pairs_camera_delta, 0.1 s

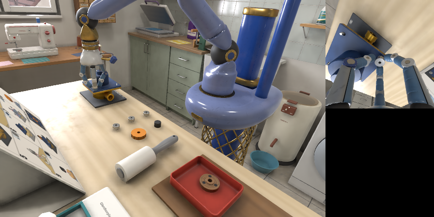R -281 -97 814, -6 88 48, -66 33 -68, 26, tips 0 -20 147, 18 11 147, -18 11 146. Base. Camera 410, 6 -88 -48

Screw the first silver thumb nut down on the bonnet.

position x=+0 y=+0 z=+0 rotation rx=+0.0 ry=+0.1 rz=+0.0 grip=-9 thumb thumb_x=+0 thumb_y=+4 thumb_z=+0 index index_x=-3 index_y=-2 index_z=+0 middle middle_x=+5 middle_y=-3 middle_z=+0 | base forward=+0 left=+0 turn_left=+0.0
